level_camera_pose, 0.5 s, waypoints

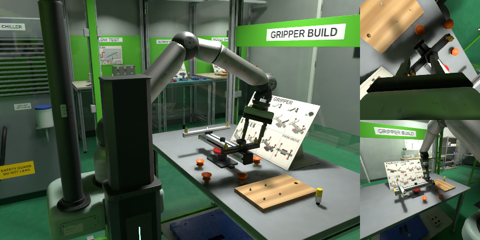R 281 366 1069, -26 95 -17, -96 -22 18, 52. Base. Camera 518, 0 26 97, 100 1 0
R570592517474595483404478518052 B500500500

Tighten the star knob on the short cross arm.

R561589517476596483404479519052 B499500500
